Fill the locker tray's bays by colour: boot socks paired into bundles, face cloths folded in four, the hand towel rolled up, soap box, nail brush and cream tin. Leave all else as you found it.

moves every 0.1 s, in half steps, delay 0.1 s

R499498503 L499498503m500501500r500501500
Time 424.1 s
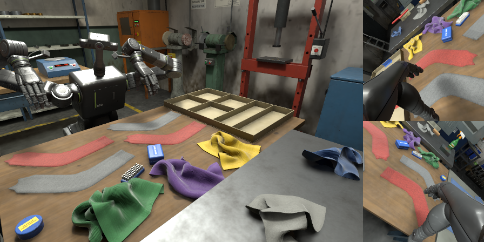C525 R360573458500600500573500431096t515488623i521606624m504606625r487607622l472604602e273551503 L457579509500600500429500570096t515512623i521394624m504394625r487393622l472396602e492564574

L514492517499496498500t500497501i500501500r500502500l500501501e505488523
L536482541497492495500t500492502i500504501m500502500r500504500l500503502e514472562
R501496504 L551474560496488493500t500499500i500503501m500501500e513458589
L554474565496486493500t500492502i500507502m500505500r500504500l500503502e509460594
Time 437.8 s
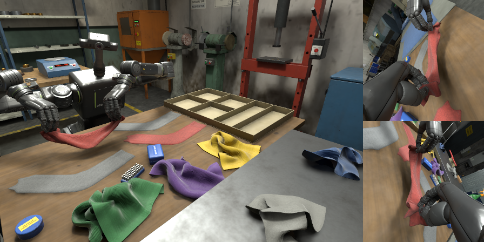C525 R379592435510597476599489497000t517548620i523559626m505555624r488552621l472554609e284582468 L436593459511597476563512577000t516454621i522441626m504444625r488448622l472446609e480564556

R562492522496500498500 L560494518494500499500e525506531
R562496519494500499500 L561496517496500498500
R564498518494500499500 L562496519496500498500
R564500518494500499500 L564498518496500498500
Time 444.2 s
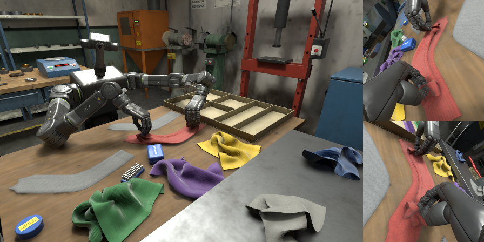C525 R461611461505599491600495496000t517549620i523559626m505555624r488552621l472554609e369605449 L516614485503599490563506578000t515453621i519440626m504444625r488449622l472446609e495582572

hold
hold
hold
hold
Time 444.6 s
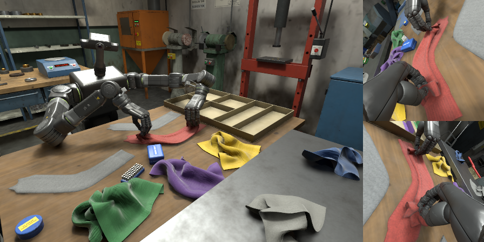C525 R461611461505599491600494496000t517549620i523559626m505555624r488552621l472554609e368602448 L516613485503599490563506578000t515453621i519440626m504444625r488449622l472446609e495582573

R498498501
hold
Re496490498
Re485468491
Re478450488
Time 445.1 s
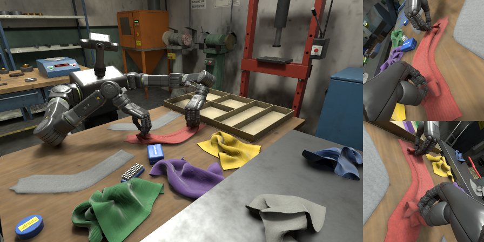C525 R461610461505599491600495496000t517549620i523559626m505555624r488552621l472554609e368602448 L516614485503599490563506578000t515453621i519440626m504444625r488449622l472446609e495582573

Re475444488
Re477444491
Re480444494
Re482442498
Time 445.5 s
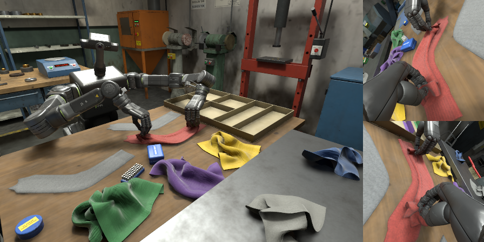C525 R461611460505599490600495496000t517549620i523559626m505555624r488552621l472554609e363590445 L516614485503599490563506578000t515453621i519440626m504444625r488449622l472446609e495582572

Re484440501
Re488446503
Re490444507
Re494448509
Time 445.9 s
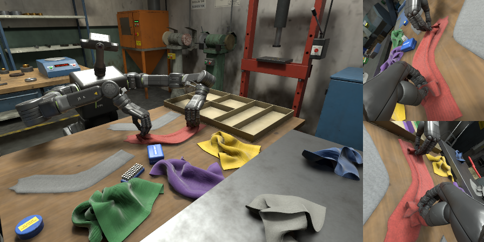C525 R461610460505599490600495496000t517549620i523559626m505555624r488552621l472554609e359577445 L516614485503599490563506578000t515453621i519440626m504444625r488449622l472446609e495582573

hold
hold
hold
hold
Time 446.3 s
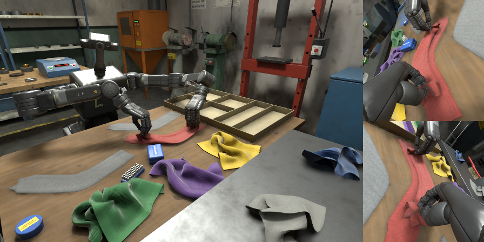C525 R461611461505599491600495496000t517549620i523559626m505555624r488552621l472554609e357571446 L516614485503599490563506578000t515453621i519440626m504444625r488449622l472446609e495582572

hold
R496504505503500501500 L496500505503500501500
R494512509507500503500 L495506508508500502500
R494516509509500503500 L495508508509500503500
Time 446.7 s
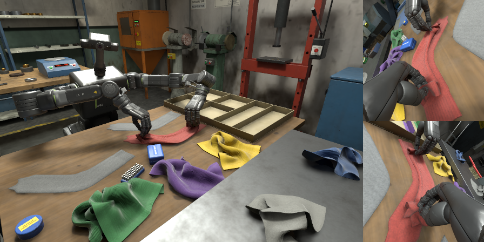C525 R460611461505600492600495496000t517549620i523559626m505555624r488552621l472554609e357571446 L516614485503600491563505578000t515454621i519440626m504444625r488449622l472446609e495582572

R494516509510500505500 L495508508509498503500
R494514509509500506500 L497508509509498503500
R494514509508500505500 L495508508508500502500
R497508507 L496504505506500501500
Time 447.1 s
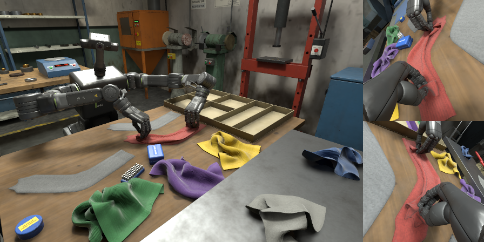C525 R459615463501600499600499496000t517549620i523559626m505555624r488552621l472554609e358573446 L515616487500600498562501579000t515454621i519440626m504444625r488449622l472446609e494582570

R498502504503500501500
L498498504
L498498504
hold
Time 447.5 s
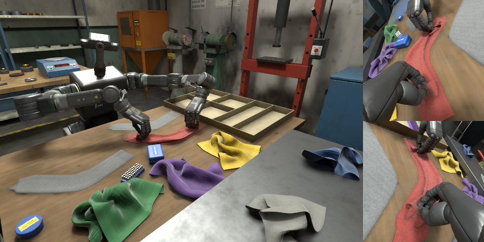C525 R459616463500600501600500496000t517549620i523559626m505555624r488552621l472554609e358574446 L515617487500600500562500578000t515454621i519440626m504444625r488449622l472446609e493582569

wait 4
L498498504
hold
hold
hold
R493498504 L498498508
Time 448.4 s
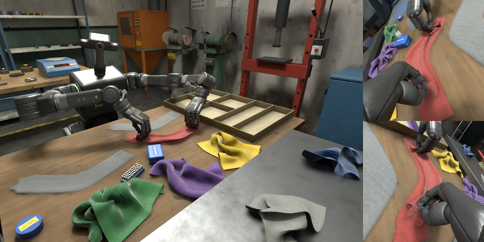C525 R459616463500600501600500496000t517549620i523559626m505555624r488552621l472554609e358574446 L515617487500600500562500579000t515454621i519440626m504444625r488449622l472446609e494582570

R487500506e493494500 L503498515
R485498507 L506498520
R487498506 L505498518
R491502504 L502502513
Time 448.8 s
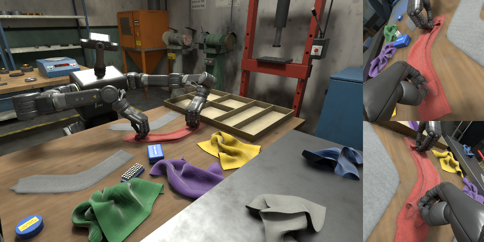C525 R457616464500600501600500496000t517549620i523559626m505555624r488552621l472554609e356573446 L516617490500600500562500579000t515454621i519440626m504444625r488449622l472446609e495582572

R497504502 L499504506
hold
hold
R498500501
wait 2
R494500502t501511495i497486495m500496498r500501501l500501500 L501500504t502487494i501516494m500505497r500498500l500499500
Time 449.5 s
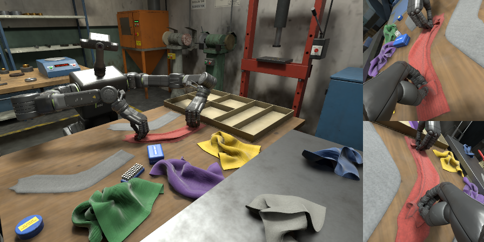C525 R456617465500600501600500496000t517549620i523559626m505555624r488552621l472554609e355573445 L516618491500600500562500578000t515453621i519440626m504444625r488449622l472446609e495583573

R491500501t499497501i498494498m500501500r500505501l500505500 L503500508t501501500i502507497m500500499r499494500l500495500
R491500501t498485504i498502499m499507501r500508500l500507500 L504498509t500513503i501499499m500495500r500490500l499492500
R491500501i499500499m500505501r500506500 L503498508t499513503i500501499m500497500r500493500l500493500
R491500501t499480503i499507500m500510501r500508500l500507500 L502498506t499519503i500494500m500491501r500492499l501492500
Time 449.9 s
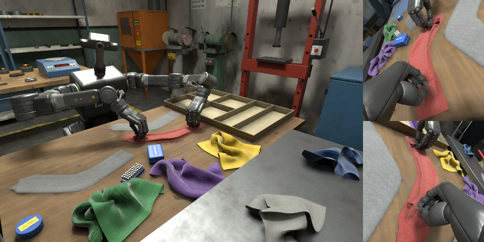C525 R455617465500600501600500496000t516545622i521558625m504556624r488556622l472558609e354573445 L517618492500600500562500578000t516457622i521441625m504442625r487443622l472442609e496583574

R491498501t500487502i500503500m500506501r500504500l500504500 L502498506t499508502i500496501m500495501r500497500l501496500
R491498501t500484501i500508500m500511501r500508500l500508500 L503498508t500508500i500491500m500490500r500492500l501492500
R491500501t500490500i500505500m500507501r500503500l500504500 L503498508t500501500i500495500m500495500r500497500l500497500
R491500501t500486499i500510499m500512500r500508500l500508500 L503498508t500505500i500490500m500490500r500493500l500492500
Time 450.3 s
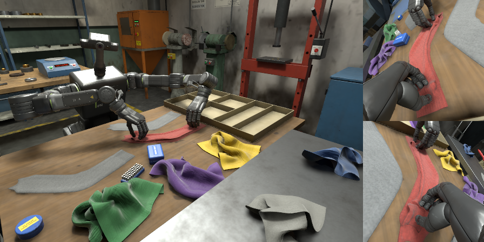C525 R454617465500600501600500496022t515527625i521564625m504565625r488564622l472565609e353573445 L518618493500600500562500579022t515472625i521435626m504435625r488436622l472434609e496583574

R489500502t500491500i500506500m500508501r500503500l500504500 L502498506t500502500i500494500m500495500r500498500l500497500
Rt500487500i499511500m500512500r500508500l500509500 L502498506t500507500i500490500m500490500r500492500l500492500
R494498502t500489500i499511500m500512500r500507500l500508500 L502498506t500508499i500490499m500490499r500492500l500493500
R496498501t500491499 Lt500507500i500491500m500491500
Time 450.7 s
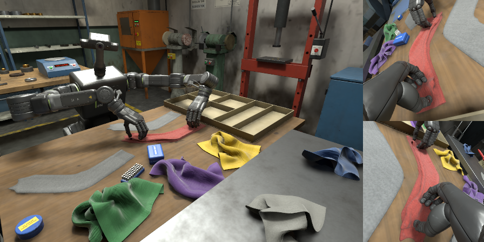C525 R452617465500600501600500496043t515516624i521574625m504574625r488570622l472572610e352573445 L519618494500600500562500579035t515476625i521426625m504426625r488430622l472427609e496583575

Rt500502500i500504500m500505500r500502500l500501500 Lm500498500r500497500l500497500
Rt500515499i501494500m500496500r500497500l500497500 L498498504i500503500m500504500
Rt500503501i501498501m500499501r500501500l500501500 Li500505500m500505500
Rt500504501i501495501m500496501 Li500506500m500504500
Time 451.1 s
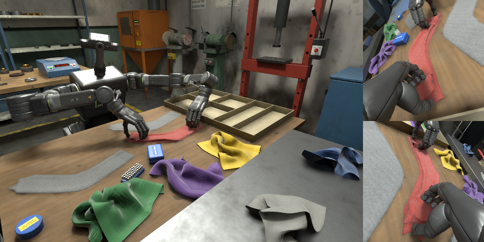C525 R452617465500600501600500496053t515513624i520581625m504582625r488575622l472577610e351573445 L519618494500600500562500578049t515483624i521418625m504419625r488423622l472421609e496583576

Rt500503500i500498500m500499500r500501500l500500499 L498498501
Rt501516498i500492499m500497499r500499500
Rt502525495i499488498m500494499r500497500l500497500
Rt501519495m500494499r500496500l500497500
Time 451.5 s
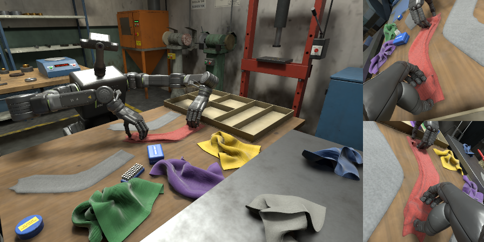C525 R452617465500600501600500496042t515521624i521576625m504579625r488576622l472577609e351573445 L519618494500600500562500579044t515483625i521424625m504423625r488423622l472421609e496583576

Rt500507498m500495500r500495500l500495500
Rt499498501m500496500r500494500l500494500
Rt499493503i500500501r500495500
Rt499493503i501501501m500499501r500496500l500497500 Li500500501
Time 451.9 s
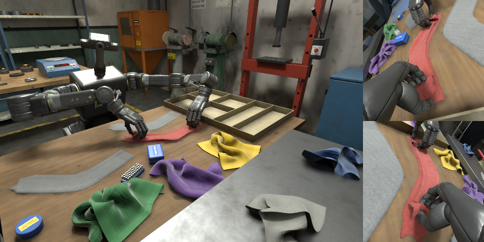C525 R452617465500600501600500496017t516537621i520567624m504573624r488570622l472572609e351573445 L519618494500600500562500578044t515483625i521424625m504423625r488423622l472421609e496583576

Rt500494502l500498500
Rm500499500r500498500l500497500
Rm500499500r500498500
R498500501t500498500 L498496501
Rt500498501i500501501 L497484502
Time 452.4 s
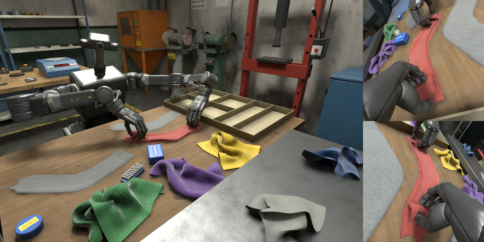C525 R452617465500600501600500496024t515530623i521567625m504571625r488566622l472568609e351573445 L519618494500600500562500578044t515483625i521424626m504423625r488423622l472421609e496583576

L497472502i500500499
R497502502 L497468502
Rt500499500 L498468504
R501502502t500497500i500503500m500501500r500503500l500503500 L500468512498498501500
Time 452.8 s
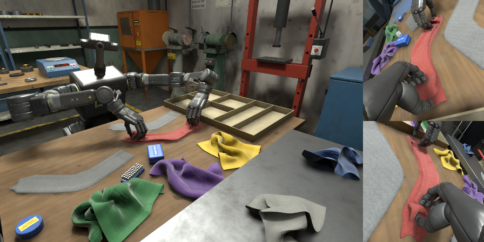C525 R452617465500600501600500496026t515527624i521567625m504571625r488565622l472567609e351574445 L519613494500600500562500579044t515483625i521424625m504423625r488423622l472421609e496581575

Ri500502500m500499500r500504500l500504500 L503468519497494502500
R503502501t500497500i500503500r500505500l501505500 L506468524495494503500
R503502501t500501500i500499500m500497500r500501500l501500500 L506466524495494503500
R503502501t500504499m500501500r500496500l500496500 L505466523495494503500e505486523
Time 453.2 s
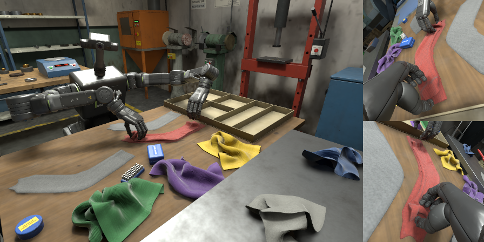C525 R452617465501600501600499496029t515525624i521567625m504570625r488568622l472570609e351574445 L520607497499600498560502580044t515483625i521424625m504423625r488423622l472421609e497579578

R503502501t501512497i500496499m500499500 L504468521495494503500
Rt502522494i500491498m500497499 L505468523495494503500
R501500502t503528489i499487496m500494498 L506466520495494503500
R501500502t502522491i499488496r500499500l500499500 L505466523495494503500
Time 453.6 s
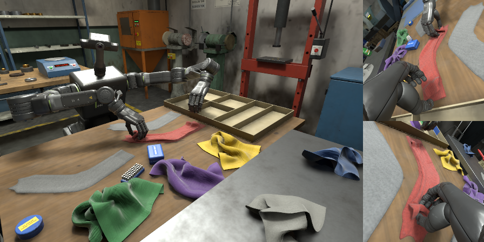C525 R453617465501600501600500496014t516536622i521563624m504567624r488565622l472567609e352574445 L521601501497600494556507583044t515483625i521424625m504423625r488423622l472421609e498577584

R501500502t501514494i499490497m500495499r500497500l500497500 L503468522495494503500
R503500501i500489497 L505468523497494502500
Rt502514494i500488496m500495499r500497500l501497500 L505468523497494502500
R503500501t502515493i500487496m500495499r500497500l501497500 L505468523495494503500
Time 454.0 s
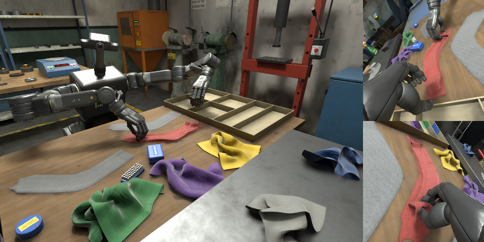C525 R454617465500600501600500496001t516545619i520560624m504563623r488562622l472564609e353574445 L523594506495599491552511585044t515483625i521424625m504423625r488423622l472421609e499575588

R503500501m500495499 L503474519495494503500
Rt502516493i499486496r500498500l500498500 L502484511
Ri499486495m500495499r500498500l500498500
Rt502517492m501494499
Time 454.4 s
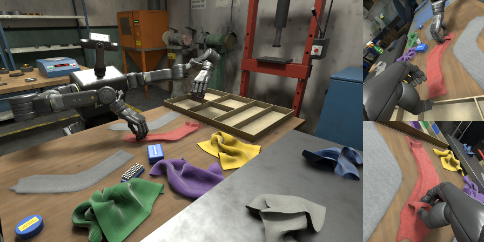C525 R454617465500600501600500496001t517545620i521560624m504562623r488560622l473562609e353574445 L524589509493599488549514586044t515483625i521424625m504423625r488423622l472421609e500574592

Rt502518492i500485495r500498500l500498500
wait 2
Rt502520491i499484494m500493498r500498500l500499500
Rl500499500
Rm500493497
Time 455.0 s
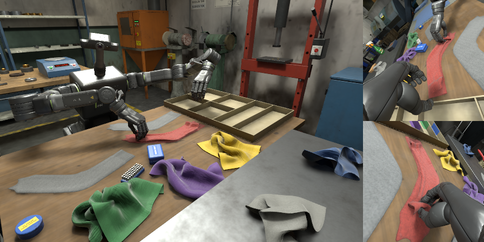C525 R454617464501600501600500496001t517545621i521560625m505561625r488557622l473559609e353574445 L524589509493599488549514586044t515483625i521424625m504423625r488423622l472421609e500574592

Rt502520490i499482494m500492497r500498500l500498500
Ri499482493
R497502499t501517492i499484494m500493497r500499500l500499500
R496500501499500498500t500506498i500491497m500496499r500502499l500502500
R493498500t499489502i500502499m500503500r500507499l499509500
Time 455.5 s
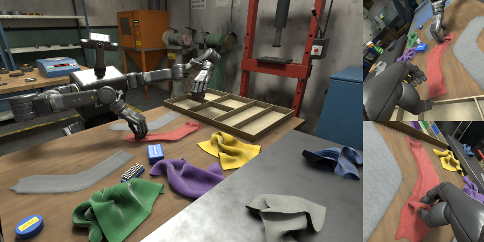C525 R454617465501600501600499496000t517545621i521560626m504560625r488555622l472557609e353574445 L524589509493599488549514586044t515483625i521424625m504423625r488423622l472421609e500574592

R492498498499498496500t498486503i500503500r500508500l500507500 L497496502
R491496501t498484503i500506500m500504501r500508500l500508500
R491494501499500496500t499488502i500508501m500506501r500507500l500506500
R493492500499500496500t500494500i500508500m500506500r500505500l500505500
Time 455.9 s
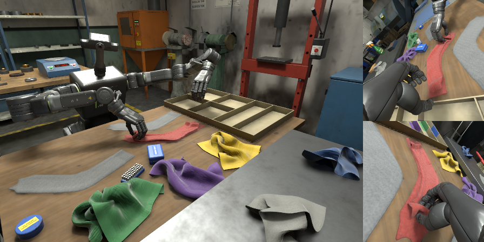C525 R453617464503600500600497497018t515530625i521563625m504564625r488564621l472566609e351574445 L524589509493599488549514586044t515483625i521424625m504423625r488423622l472421609e500574592

R493494500t500496500i500506500m500506500r500505500l500505500
R493494500501498497500i500502500m500503500
R493494500499498496500t500493500i500506500m500506500r500507500l500508500
R494498499t500488500i500510500m500511500r500511500l500512500
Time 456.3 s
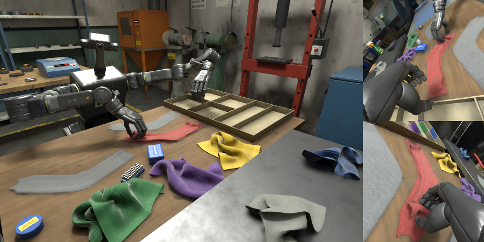C525 R452616464505600500600495497029t515525625i521570625m504570625r488569621l472571609e349575444 L524589509493599488549514586044t515483625i521424625m504423625r488423622l472421609e500574592

R497504499501500497500t500487500i500511500m500512500r500512500l501510500
R498510501501500497500l501506500
R498512501l500503500
R496508501499500498500l500502500
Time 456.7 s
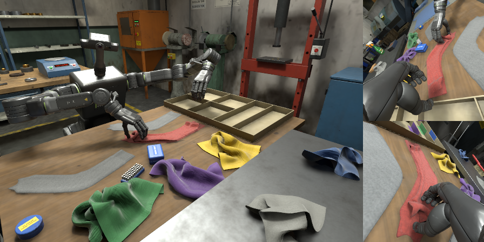C525 R452617464508600500600492498053t514513625i521581626m504582625r488581621l473583609e347576444 L524589509493599488549514586044t515483625i521424625m504423625r488423622l472421609e500574592

Rt501498500i500501500
R497510499
Rt501497500
hold
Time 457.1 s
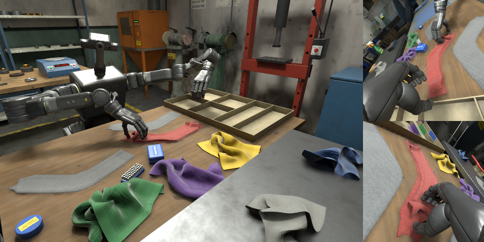C525 R452617464509600500600491498054t515513624i521582626m504582625r488582621l473585609e347576444 L524589509493599488549514586044t515483625i521424625m504423625r488423622l472421609e500574592

Rt501499500i500499500m500499500
R498508501t501501500r500495500l500495500
R501510502501500497500t501507500i500496500m500498500r500494500l500494500
R503510501499500496500t500503500i500497500m500497500r500498500l500498500
R503510501501500494500t500505500i500495500m500495500r500497500l500497500
R503510501501500494500t500505500i500495500m500495500r500495500l500495500
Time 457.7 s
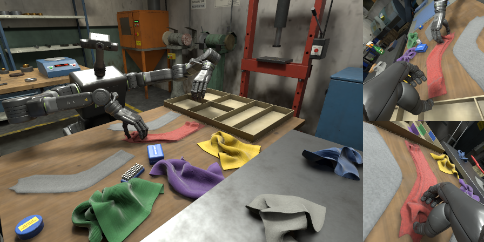C525 R452617464510600500600490498051t514513624i521579626m504580625r488578621l472580609e347576444 L524589509493599488549514586044t515483625i521424625m504423625r488423622l472421609e500574592

R504510499499500496500i500495500m500494500r500495500l500496500
R506512501499500496500t501511501i500494500m500495500r500495500l500496500
R506512501501500494500t501512501i500494500m500494500r500495500l500495500
R504512499500500493500t501512500i500494500m500495500r500495500
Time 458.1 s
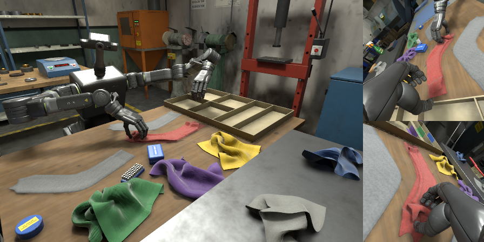C525 R454616464512599500599488497040t514517624i521572626m504573625r488572621l472575609e348577444 L524589509493599488549514586044t515483625i521424625m504423625r488423622l472421609e500574592

R504514499500500493500t502505500i500494500m500494500r500495500l500495500
R503514501499500491500t501505500i500494500m500495500r500495500l500495500
R503512501499500491500t501504500i500494500m500494500r500495500l500494500e492506498
R503514501500500493500t501510500i500494500m500495500r500495500l500495500
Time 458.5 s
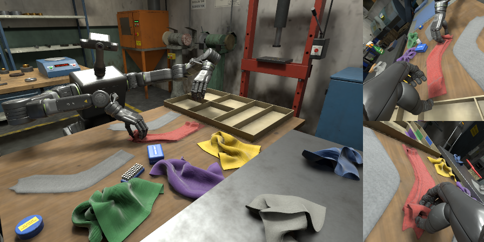C525 R455616464517599499599483498024t514526624i521565626m504566625r488566622l472568609e347578444 L524589509493599488549514586044t515483625i521424625m504423625r488423622l472421609e500574591

R504514499502500492500t501506500i500494500m500495500r500495500l500494500
R506514501502500492500t501502501i500494500m500495500r500495500l500494500
R503512501500500493500t501501501i500494500m500495500r500495500l500494500
R501512502498500494500t501501501i500493500m500494500r500495500l500494500
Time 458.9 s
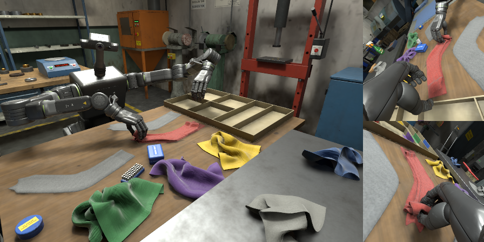C525 R456617464522598500598478498008t514535624i521558626m504560626r488560622l472561609e346579443 L524589509493599488549514586044t515483625i521424625m504423625r488423622l472421609e500574591

R501512502t500502501i500493500m500494500r500495500l500494500
Rt500502501i500492499m500494500r500495500l501494500
R500512500t500503500i500492497m500493499r500495500l501494500
Rt501499500i500495499m500492499r500495500l501494500
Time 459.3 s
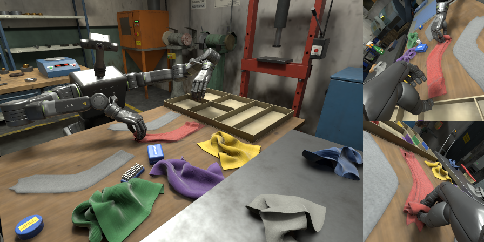C525 R456617464524597499597476498002t514537624i521553627m504556627r488554622l472554610e345579443 L524589509493599488549514586044t515483625i521424625m504423625r488423622l472421609e500574592

Rm500492499r500495500
Rt502511497i499492497m501495497r500496500
Rt503523491i498486494m501493495
Rt504534485i497481491m501490493
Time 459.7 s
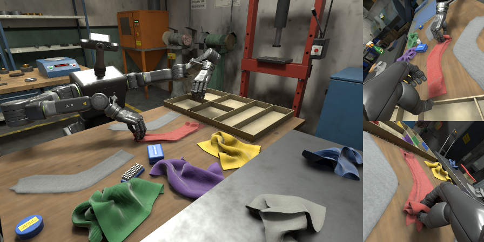C525 R457617464525597499597475498001t515536625i522552626m504553627r488548622l473549610e345579443 L524589509493599488549514586044t515483625i521424625m504423625r488423622l472421609e500574592

hold
Rm502489494
Ri496480491
hold
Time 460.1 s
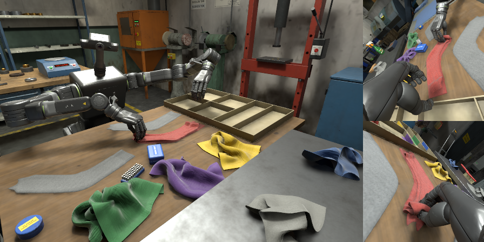C525 R457617464525597499597475498000t515539624i523553626m503553627r488548622l473548610e345579443 L524589509493599488549514586044t515483625i521424625m504423625r488423622l472421609e500574592

Rt504531485
hold
R501508502502500503500i497479491
R507498500502498506500
R514488500501496509500
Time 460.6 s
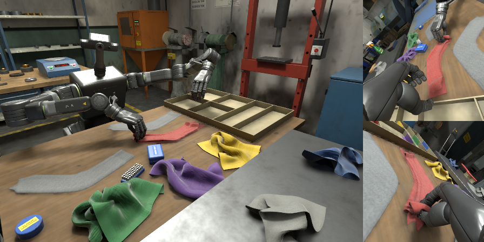C525 R457617464523597500597477498000t515539624i521554627m505553626r488548622l473548610e345579443 L524589509493599488549514586044t515483625i521424625m504423625r488423622l472421609e500574592

R519478500502496511500
R517470501502496511500
R516470499501496509500
R517476501501494509500
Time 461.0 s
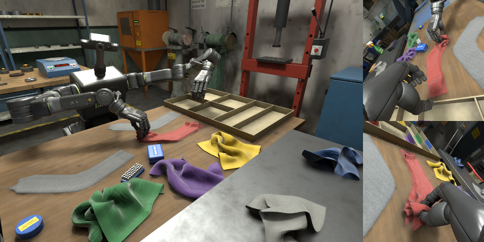C525 R460613464516599501599484501000t515539624i520554627m505553626r488547622l473548610e351576444 L524589509493599488549514586044t515483625i521424625m504423625r488423622l472421609e500574592

R519482500499492510500
R523484499498492508500
R526486500498492508500
R526486500499492510500
